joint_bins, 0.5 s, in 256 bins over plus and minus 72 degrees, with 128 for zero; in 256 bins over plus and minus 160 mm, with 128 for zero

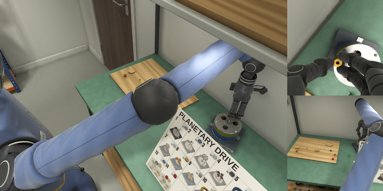R joints 130 22 -142 59 -83 47 -110, 939 -395 110, 0 -1 -100, -74 -67 0, 5, tips 0 -13 176, 15 14 177, -15 14 177. Torso joints 340. Base. Camera 293 -747 844, 34 62 -71, 87 -49 -2

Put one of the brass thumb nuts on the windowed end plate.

128 128 127 128 128 129 221 0 128 128 128 128 128 128 128 128 128 128 128 128 128
